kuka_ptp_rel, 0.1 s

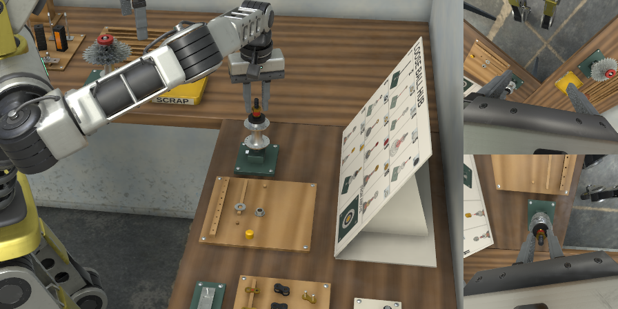R joints 109 2 -122 61 -57 75 151, 533 -15 142, 0 0 -100, -98 22 0, 25. L joints 131 39 -94 114 128 -97 76, 319 121 324, 0 0 -100, 0 100 0, 110. Torso joints 433. Base. Camera 1 -1300 1046, 28 75 -60, 93 -36 -3

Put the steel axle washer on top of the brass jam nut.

R: PTP_REL {A1 1.51, A2 1.44, A3 0.39, A4 1.44, A5 0.30, A6 0.88, A7 -0.10}
